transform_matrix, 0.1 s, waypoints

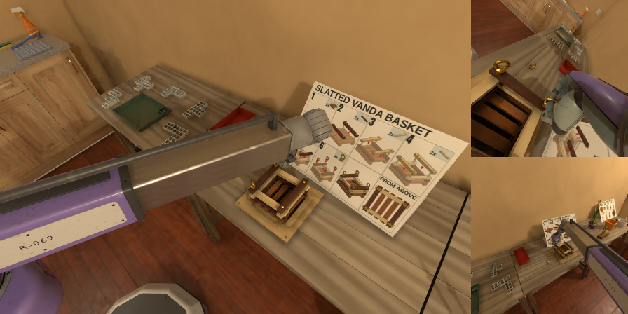R 723 -287 880, 0 0 -100, 16 99 0, 0, tips 18 39 102, 20 55 102, 6 35 85, -9 31 77, -18 32 69. Base. Camera 262 -527 1485, 51 45 -73, 54 -83 -14
matrix: -0.987 0.163 -0.002 0.723 0.163 0.987 0.004 -0.287 0.002 0.004 -1.000 0.880; gripper: 0.000; thumb: 0.018 0.039 0.102; index: 0.020 0.055 0.102; middle: 0.006 0.035 0.085; ring: -0.009 0.031 0.077; little: -0.018 0.032 0.069
base: 0.000 0.000 0.000

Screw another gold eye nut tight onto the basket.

matrix: -0.826 0.564 -0.001 0.721 0.564 0.826 0.005 -0.289 0.003 0.004 -1.000 0.881; thumb: 0.018 0.038 0.104; index: 0.019 0.058 0.104; middle: 0.006 0.036 0.087; ring: -0.009 0.031 0.078; little: -0.018 0.033 0.071
